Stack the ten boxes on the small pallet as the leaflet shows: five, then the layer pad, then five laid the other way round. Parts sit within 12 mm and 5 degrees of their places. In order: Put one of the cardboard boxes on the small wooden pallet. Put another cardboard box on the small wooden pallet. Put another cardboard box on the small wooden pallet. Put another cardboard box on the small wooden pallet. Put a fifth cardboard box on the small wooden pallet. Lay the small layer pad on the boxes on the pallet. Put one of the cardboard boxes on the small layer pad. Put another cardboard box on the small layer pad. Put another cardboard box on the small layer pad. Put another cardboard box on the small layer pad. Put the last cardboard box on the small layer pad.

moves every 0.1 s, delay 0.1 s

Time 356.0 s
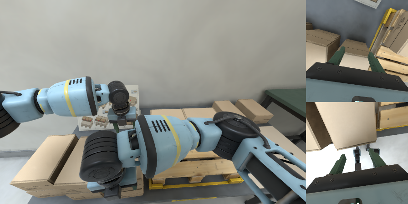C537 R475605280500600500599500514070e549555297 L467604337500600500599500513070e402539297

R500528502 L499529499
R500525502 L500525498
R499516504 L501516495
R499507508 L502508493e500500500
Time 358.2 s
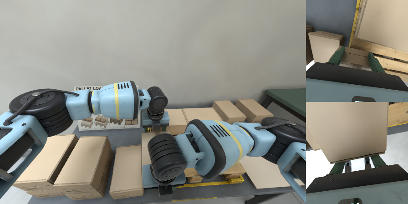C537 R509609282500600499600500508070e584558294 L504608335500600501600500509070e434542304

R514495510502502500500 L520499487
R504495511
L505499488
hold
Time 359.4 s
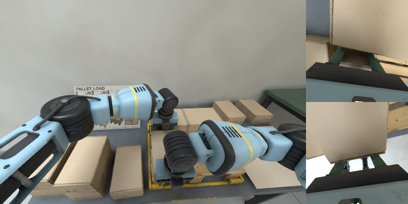C537 R516614288500600498600500505070e592560290 L513613341500600501600500506070e446547303

hold
hold
R501500508 L504501491
R501500504 L504500495
R501499501 L504493499
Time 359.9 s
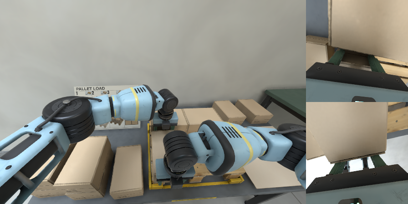C537 R516614288500600499600500505070e592560291 L513614341500600501600500506070e446547303

R501499499 L503484503
L502470504
R500499502 L499464504e500478501
R500499507 L499472505
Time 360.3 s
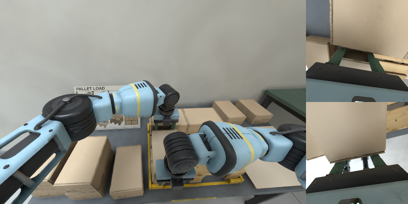C537 R516614288500600500600500504070e592561290 L514607342500600500600500504070e448545303

R500499512 L500484507
R500500514 L500493510
R500500513e500495501 L499496512
R499500510 L499499512
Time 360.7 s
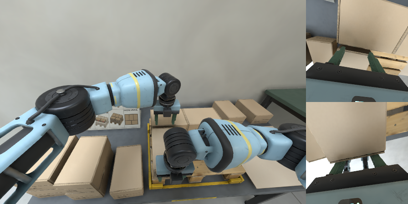C537 R516614292500600500600500504070e592560291 L513598345500600500600500504070e449539303

R499499507 L500500511
R500495501 L500500507
R500489496 L500500503
R499475494 L499500502
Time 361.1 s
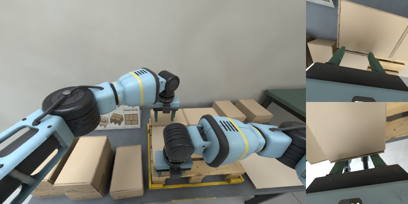C537 R516612294500600500600500504070e592558291 L513598349500600500600500504070e452540302

R496464497500501500500 L497500502
R486468504500502500500 L489500506500502500500
R473479511500503500500 L479501512500504500500
R461490517500505500500e461491512 L470501517500505500500
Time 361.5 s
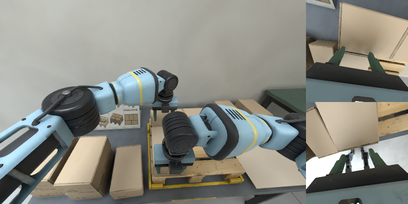C537 R513601294500600500600500502070e589553293 L511598351500600500600500502070e451540303

R454497520500506500500e454494511 L465500520500505500500
R452500521500506500500e452497508 L464500521500506501500
R452501522500506500500e451498505 L463501520500506501500
R451501522501506500500e450497502 L463500520500506500500
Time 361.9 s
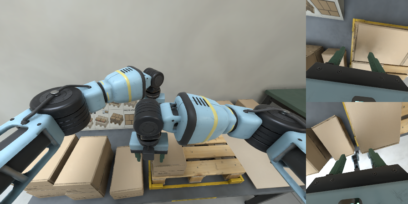C537 R494598302500600499600500494070e570550298 L497598359500600500600500494070e444540304

R452502521501505500500e450496499 L464501520500505500500
R460501518501504501500 L470500517501505500500
R471500514501504501500 L478500512501504500500
R484500508 L489500506
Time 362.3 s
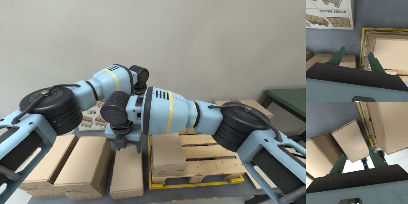C537 R474598311501600500599499486070e550548298 L482598368500600500599500486070e438541304

L496500502500500501500
hold
hold
B500500501
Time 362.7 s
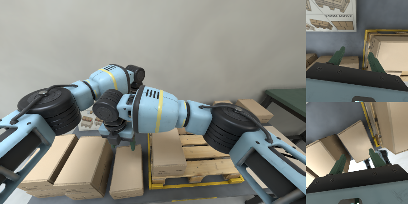C537 R470598313500600500599500484070e545548297 L479598369500600500599500484070e437541304

B494505507
B484512519
B474520530
B466525539
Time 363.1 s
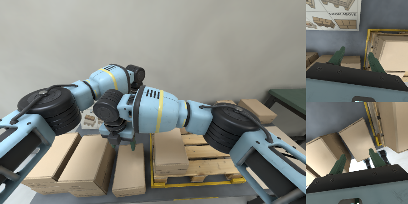C537 R470598313500600500599500484070e541548295 L478599369499600500599501484070e434541301

B462528543
B463527542
B469523536
B477517527
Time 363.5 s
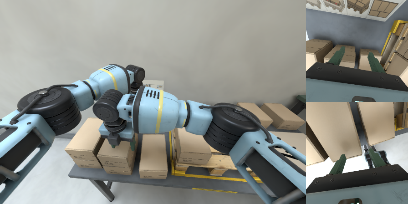C537 R470598313500600500599500484070e545548297 L479598369500600500599500484070e438541305

B488509515
hold
hold
hold
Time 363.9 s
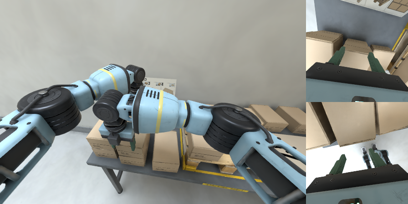C537 R470598313500600501599500484070e545548297 L479598369500600501599500484070e438541305

hold
hold
hold
hold
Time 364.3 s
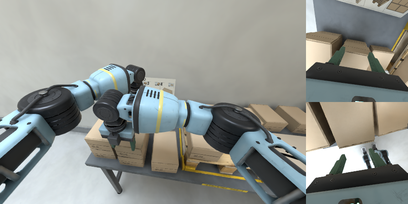C537 R470598313500600500599500484070e545548297 L479598369500600500599500484070e438541304

R500510500 L501509499
R500520499 L502518498
R500527499 L502526499
R501529500 L502529499
